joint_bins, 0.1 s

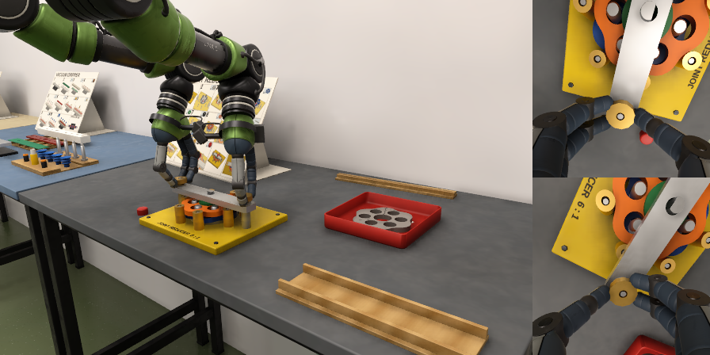R joints -16 32 43 -13 -108 -21, 574 -105 933, 7 4 -100, 80 59 8, 20, tips 0 -19 145, 12 17 146, -12 18 147. L joints -12 33 41 13 -107 21, 575 92 932, 9 1 -100, -99 -15 -9, 20, tips 0 20 144, 12 -17 146, -12 -17 146. Torso joints 843. Base. Camera 17 -675 1202, 71 65 -29, 67 -74 -4

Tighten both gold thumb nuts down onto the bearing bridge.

132 127 130 151 130 167 10 128 128 128 128 128 128 128 128 128 124 125 134 105 129 90 10 128 128 128 128 128 128 128 128 128 128 128 128 128
